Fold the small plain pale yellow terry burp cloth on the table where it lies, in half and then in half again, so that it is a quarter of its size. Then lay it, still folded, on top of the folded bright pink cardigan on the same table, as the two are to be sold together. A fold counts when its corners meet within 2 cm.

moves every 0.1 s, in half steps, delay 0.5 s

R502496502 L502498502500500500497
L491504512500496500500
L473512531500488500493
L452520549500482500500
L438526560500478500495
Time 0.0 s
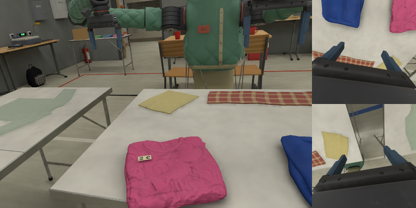C522 R447528491500600500404500526110e389492602 L571522394500600500404500526110e683484454

L432528567500474500500
L430530569500472502495e450506485
L430530569500474502500
L432530569500474500495
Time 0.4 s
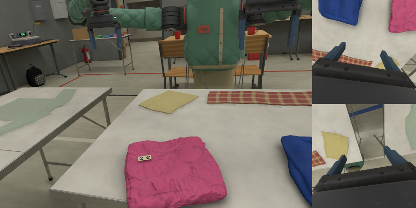C522 R447528491500600500404500526110e389492602 L565525400500600500402500519103e680485453

L432532567502474500500
L432534567502474502495
L432534567500474502500
R504496501 L432534569500474500494e431508489
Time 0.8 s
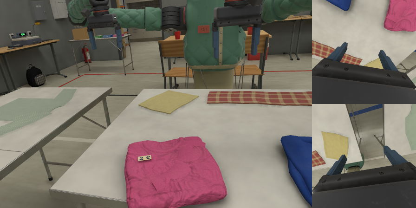C522 R447528491500600500404500526110e389492602 L550532415500600500400500499093e671485450

L432532567500476500500
L434532565500476500494
L432536567500474502500
L434536565500474502493
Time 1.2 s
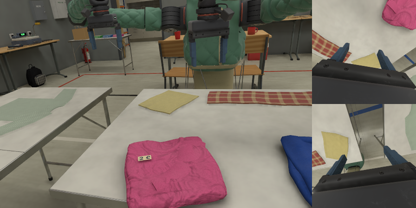C522 R447528491500600500404500526110e389492602 L534540429500600500402500479083e660487447

L434538567500474500500
L432540565500474500493e418518498
L435540564500474502500e420520501
L435542564500474502491e421522503
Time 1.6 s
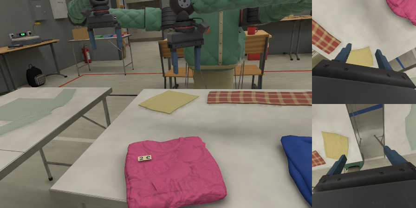C522 R447528491500600500404500526110e389492602 L519548443500600500408500461071e646488446

L437544562500474502500
L437546562500474500494
L445544555500476500500
L456536543500482502500
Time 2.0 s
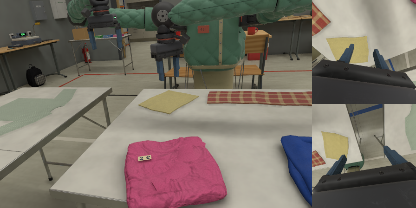C522 R447528491500600500404500526110e389492601 L504558457501600500418500443057e629491446

L473520529500488502500
L491506512
hold
hold
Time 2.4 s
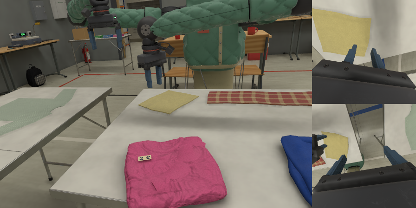C522 R447528491500600500404500526110e389492601 L490568470501600500430501428042e613495448

hold
hold
L502496502
L503494503
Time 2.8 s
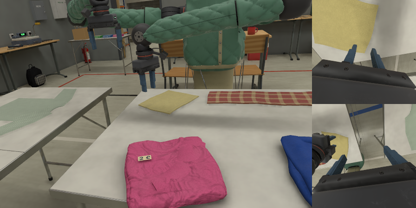C522 R447528491500600500404500526110e389492601 L487571474500600500434500425042e609497448

hold
hold
L504500499
L507520485
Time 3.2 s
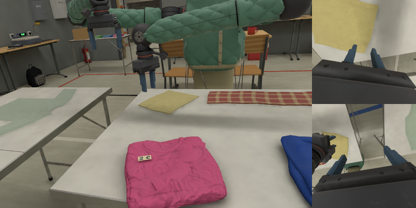C522 R447528491500600500404500526110e389492601 L486571474500600500434500425042e609497448

L513542470502500500497
L514560464
L513568468500502502500
L508562481
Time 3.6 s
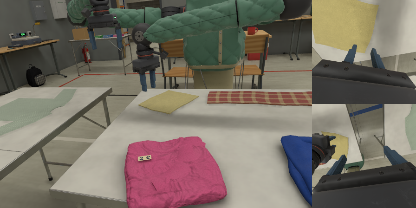C522 R447528491500600500404500526110e389492601 L487571474500600500434500425042e609497448

L504546493
L502528500
L502514500
L502504500
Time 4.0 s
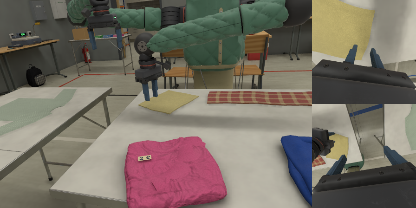C522 R447528491500600500404500526110e389492601 L489584467500600501434501425039e612505447

hold
hold
L507504508498500500495
L513504513498500500485
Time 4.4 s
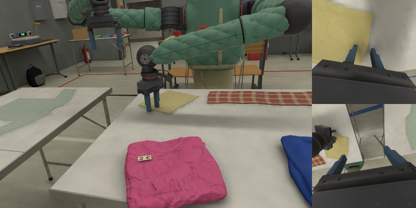C522 R447528491500600500404500526110e389492601 L489590466500600501434500425039e612509447

L513504515
L512504513500500502476
L510504508
L510504508500500500493
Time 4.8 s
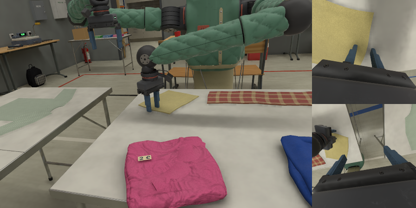C522 R447528491500600500404500526110e389492601 L490590466500600501434501425039e612509447

L507504508500500500493
hold
L503504503
hold
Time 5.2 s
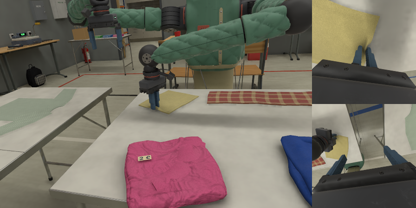C522 R447528491500600500404500526110e389492601 L492590468500600500434500425013e614509447

L503504503500500500490
hold
hold
L504502501
L505486503
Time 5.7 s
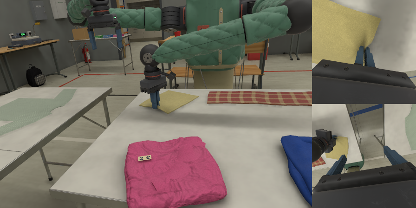C522 R447528491500600500404500526110e389492601 L492590469500600500434500425006e614509447

L508468508
L518452518495500503500e513470499
L530442531492500508500
L543450546487500512500
L554464555485500513500
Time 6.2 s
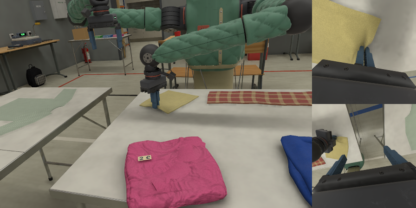C522 R447528491500600500404500526110e389492601 L492590469500600500434500425004e614508447

L558486562482500515500
L560508564482500515500
L558524562484500515500
L555528557484500515500
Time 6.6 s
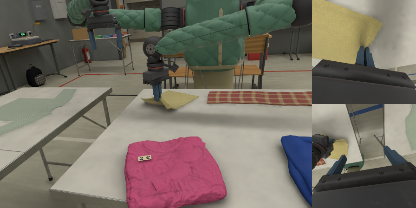C522 R447528491500600500404500526110e389493601 L497580474496600496434494425004e621500446

L555528559482500515500
L553522559482500515500
L550514554487500512500
L545506547490500508500e504510499
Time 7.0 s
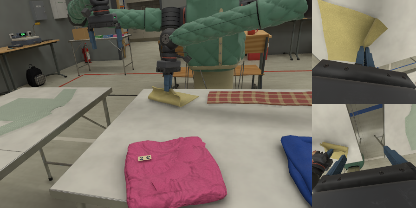C522 R447528491500600500404500526110e389493601 L509579487485597483435477427004e630498445

L528502529
L510500510498500502500
hold
hold
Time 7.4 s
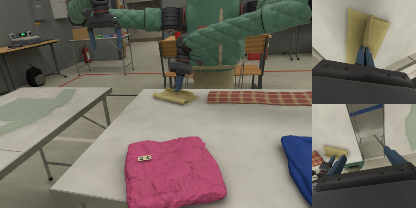C522 R447528491500600500404500526110e389493601 L521585499474592472439462431004e634502445

hold
hold
L502496502500500502521
hold
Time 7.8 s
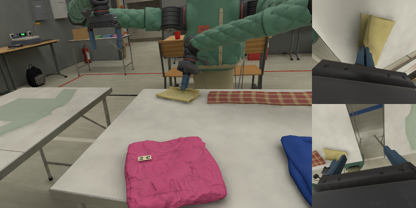C522 R447528491500600500404500526110e389492601 L525586504472591469440458432003e634502445

hold
hold
hold
hold
L505496505500500500504
